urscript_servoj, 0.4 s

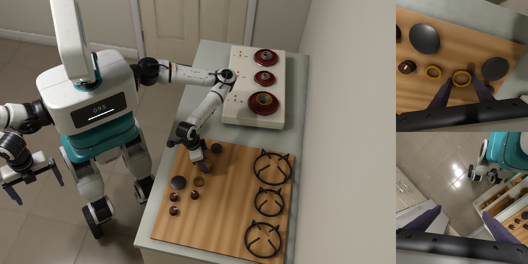R joints -6 130 30 117 -45 89 -141, 330 -292 283, 0 0 -100, 0 100 0, 128. L joints 68 63 -77 128 -114 103 -48, 372 317 28, 10 27 -96, -94 35 0, 59. Torso joints 355. Base. Camera 1138 -163 1452, -52 30 -80, 50 87 0
servoj([-0.1054, 2.2733, 0.5322, 2.0341, -0.7862, 1.5468, -2.4539]) # right
rq_move(0) # right
servoj([1.1932, 1.0996, -1.3474, 2.2421, -1.9913, 1.7898, -0.8315]) # left
rq_move(137) # left
set_torso([0.355])
set_base([0.000, 0.000, 0.0000])

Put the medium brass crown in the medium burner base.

servoj([1.2337, 1.1360, -1.3073, 2.2675, -1.9275, 1.8283, -0.8494]) # left
rq_move(155) # left
set_base([0.000, 0.000, 0.0001])
